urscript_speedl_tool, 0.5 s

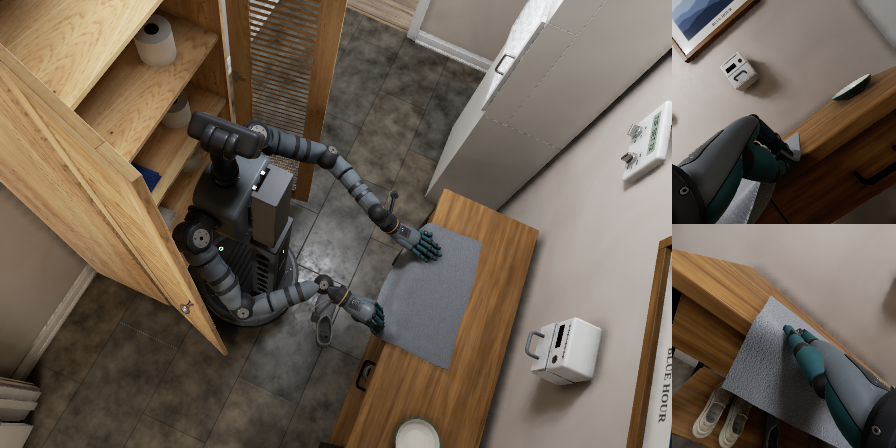R 491 1630 601, 30 95 -13, 86 -32 -39, 29, tips 56 104 74, 26 143 97, 4 154 102, -18 145 97, -40 123 86. L 336 1560 288, 61 70 -37, -60 72 36, 0, tips 11 -39 124, 20 -52 126, 4 -55 128, -12 -47 122, -27 -49 109. Camera 2402, 12 92 38, 99 -13 0

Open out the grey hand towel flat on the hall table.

speedl(in_tool([0.007, 0.045, 0.031, -0.01, -0.03, 0.06]), a=5) # right
rq_move(177) # right
set_thumb([0.000, 0.000, 0.000]) # right
set_index([0.000, 0.000, 0.000]) # right
set_middle([0.000, 0.000, 0.000]) # right
set_ring([0.000, 0.000, 0.000]) # right
set_little([0.000, 0.000, 0.000]) # right
speedl(in_tool([-0.002, -0.011, 0.025, 0.01, -0.03, -0.02]), a=5) # left
rq_move(255) # left
set_thumb([0.000, 0.000, 0.000]) # left
set_index([0.000, 0.000, 0.000]) # left
set_middle([0.000, 0.000, 0.000]) # left
set_ring([0.000, 0.000, 0.000]) # left
set_little([0.000, 0.000, 0.000]) # left
